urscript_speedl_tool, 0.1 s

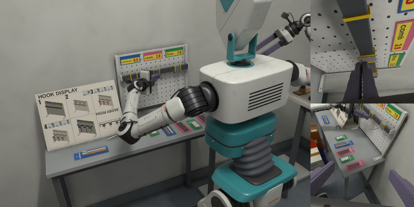R 501 408 1330, -76 63 19, 22 -4 97, 128. L -20 554 1458, 44 11 89, 5 -99 10, 4. Base. Camera 804, -3 45 89, 100 6 0

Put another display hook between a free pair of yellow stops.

speedl(in_tool([0.000, 0.000, 0.000, 0.00, 0.00, 0.00]), a=5) # right
rq_move(0) # right
speedl(in_tool([0.000, 0.000, 0.000, 0.00, 0.00, 0.00]), a=5) # left
rq_move(224) # left
set_base([0.000, 0.000, 0.00])
